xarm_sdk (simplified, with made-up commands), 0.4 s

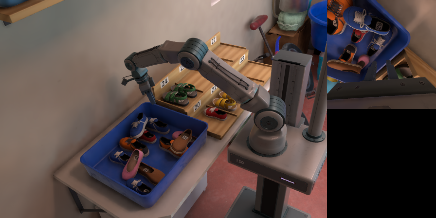R 108 -564 167, -10 24 -97, -75 -66 -9, 25. Base. Camera 1026 307 1076, -59 -52 -61, -58 80 -12
arm.set_servo_cartesian([107.7, -564.4, 167.2, -174.9, 14.1, -47.4])
arm.set_gripper_position(196)
base.move(0.0, 0.0, 0.0)

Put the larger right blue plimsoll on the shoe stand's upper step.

arm.set_servo_cartesian([138.3, -590.2, 160.3, -167.0, 12.2, -19.3])
base.move(0.1, 0.0, 0.0)
